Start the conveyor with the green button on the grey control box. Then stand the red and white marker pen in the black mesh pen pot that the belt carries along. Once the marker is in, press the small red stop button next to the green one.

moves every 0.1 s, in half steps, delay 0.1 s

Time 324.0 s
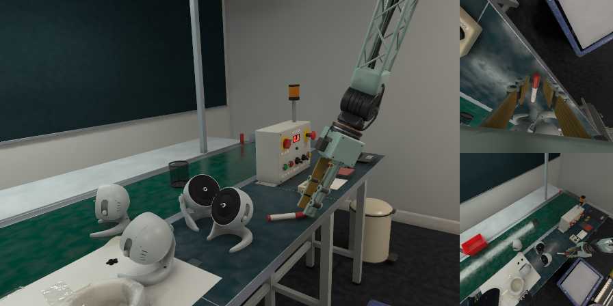C513 R556596478457590500510505401042e617413433

R498506500
R498504500500500502460
R498504500500500500460
R500502500500500500460
hold
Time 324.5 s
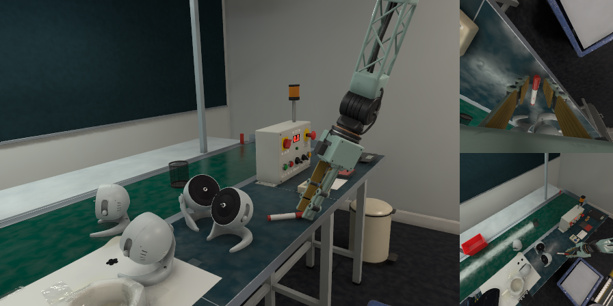C513 R555598478457590501510505401039e616415434

R500500500500500500467
hold
hold
hold
hold
R501484504502500501500
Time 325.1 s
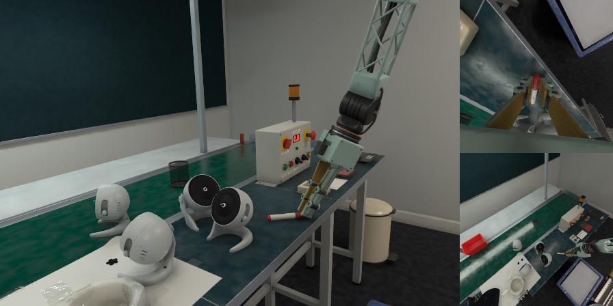C513 R555598478457590501510505401019e616415434

R503466512505498503500
R509452527505494505500
R515452544506490507500
R520456565509482510500
R524458583512476514500
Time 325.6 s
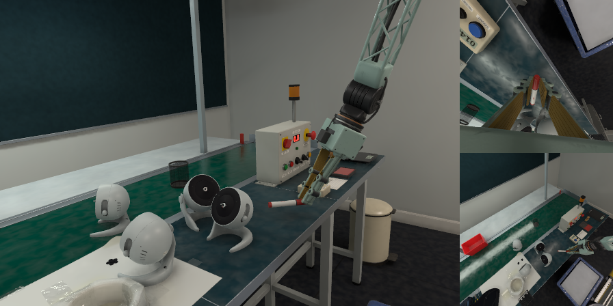C513 R557589484454589502515511402019e621410433

R525466595514474515500
R526474597516472515500
R523482593518472514500
R521488587518472514500
R519490586518472514500
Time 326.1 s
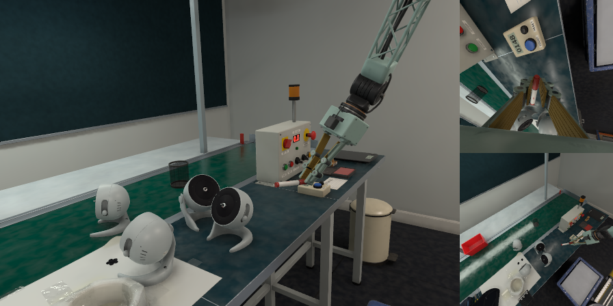C513 R564581508444583500538525411019e634415443

R516494583519472512500
R513498579519472512500
R510500576519474512500
R508504574519474510500
R503508571521474509500
